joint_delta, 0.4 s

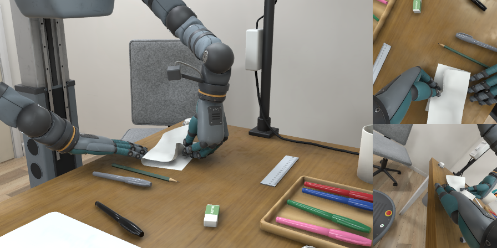R joints 10 59 -67 98 -65 19 88, 257 -135 701, 6 20 -98, 28 94 21, 32, tips 55 104 74, 27 145 94, 6 157 98, -17 147 95, -40 123 86. L joints 50 -2 -61 46 51 -85 16, 397 -10 759, -67 19 -71, -63 36 69, 0, tips 15 -40 126, 21 -51 126, 4 -50 127, -13 -47 122, -27 -49 110. Torso joints 754. Camera 869 -703 1085, -54 79 -30, 83 56 -2

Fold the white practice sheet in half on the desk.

R525496468492468489541485t501500500i500498504m497493508r499497504l500500500 L499499500496501500497500t502478493i500511496m500507496r500500500l500500500
